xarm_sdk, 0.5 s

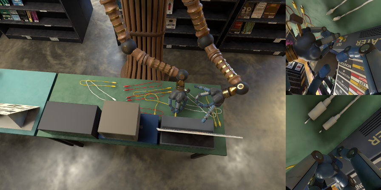R 663 298 843, 65 -3 -76, 76 -3 65, 0, tips 0 17 152, 10 1 178, 0 -24 111, -11 0 179. L 634 422 959, 19 -81 -55, 16 58 -80, 26, tips 0 23 163, 146 0 157, 0 -22 163, -146 0 158. Base. Camera 1098 121 2061, -41 -6 -91, -9 100 -3
right.set_servo_cartesian([662.8, 297.9, 843.1, 139.1, 0.1, 87.5])
right.set_gripper_position(0)
right.move_thumb(0.0, 16.6, 152.3)
right.move_index(9.6, 1.0, 178.3)
right.move_middle(-0.1, -24.4, 111.2)
right.move_ring(-11.1, 0.3, 179.4)
left.set_servo_cartesian([634.1, 422.3, 958.9, -124.9, 14.1, -176.5])
left.set_gripper_position(112)
left.move_thumb(0.0, 22.9, 163.3)
left.move_index(145.6, -0.2, 157.2)
left.move_middle(0.2, -22.4, 162.7)
left.move_ring(-145.9, 0.3, 157.5)
base.move(0.0, 0.0, 0.0)

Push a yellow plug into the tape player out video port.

right.set_servo_cartesian([668.1, 298.5, 843.9, 139.1, 0.0, 87.6])
right.move_thumb(0.0, 19.6, 150.0)
right.move_index(-5.9, -0.7, 168.7)
right.move_middle(-0.1, -25.7, 113.1)
right.move_ring(5.1, 2.4, 169.5)
left.set_servo_cartesian([633.9, 422.6, 958.8, -124.9, 14.1, -176.5])
left.set_gripper_position(113)
left.move_thumb(0.0, 23.6, 163.2)
left.move_index(145.7, -0.2, 157.1)
left.move_middle(0.3, -23.3, 162.6)
left.move_ring(-145.6, 0.3, 157.7)
base.move(-0.1, 0.0, 0.0)
